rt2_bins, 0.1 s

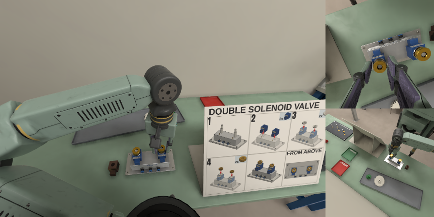R 473 8 103, 0 1 -100, 18 98 1, 33. Base. Camera 241 1 475, 77 1 -64, 1 -100 0

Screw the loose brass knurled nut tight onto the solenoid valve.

0 128 128 128 129 127 171 184 128 128 128
